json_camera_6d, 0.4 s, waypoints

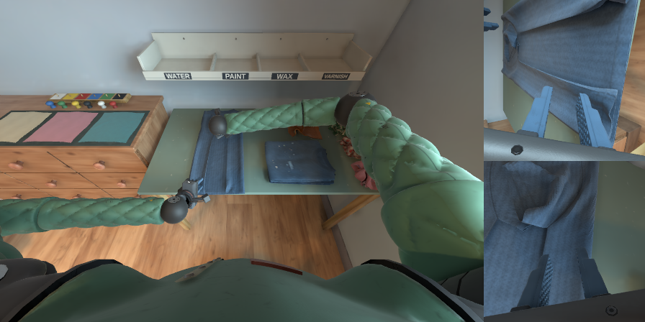R -73 -166 903, 13 -7 99, 85 -51 -14, 30. L -192 103 738, 17 -30 94, -13 94 32, 30. Base. Head 0 52. Camera 1482, 0 -61 -79
{"right": {"position": [-0.073, -0.166, 0.903], "rotation": [-0.514, -0.858, 0.009, 0.848, -0.510, -0.144], "gripper": 0.030}, "left": {"position": [-0.192, 0.103, 0.738], "rotation": [0.978, 0.175, -0.117, -0.130, 0.939, 0.319], "gripper": 0.030}, "base": [0.000, 0.000, 0.000], "head": [0.000, 0.906]}

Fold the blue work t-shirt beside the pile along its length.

{"right": {"position": [-0.075, -0.162, 0.904], "rotation": [-0.503, -0.864, 0.016, 0.856, -0.500, -0.128], "gripper": 0.030}, "left": {"position": [-0.231, 0.136, 0.743], "rotation": [1.000, -0.003, 0.001, 0.003, 0.984, 0.178], "gripper": 0.030}, "base": [0.000, 0.000, 0.000], "head": [0.001, 0.905]}
